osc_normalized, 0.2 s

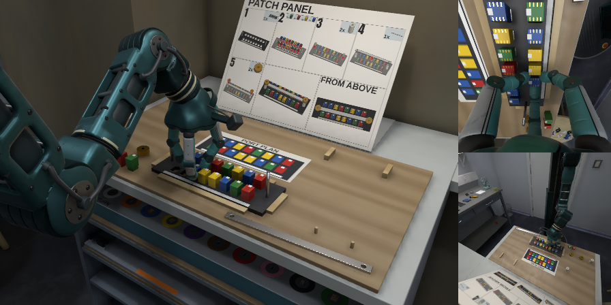R 477 -154 39, 0 0 -100, -53 85 0, 14, tips 0 -17 152, 15 9 152, -10 6 148. Base. Camera -178 -289 464, 86 9 -51, 10 -99 0

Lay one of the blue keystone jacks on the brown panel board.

[0.008, 0.018, 0.033, 0.000, 0.000, 0.000, 1.00, 0.000, 0.008, -0.008, -0.013, -0.013, -0.013, 0.010, -0.008, -0.009, 0.000, 0.000, -0.002]
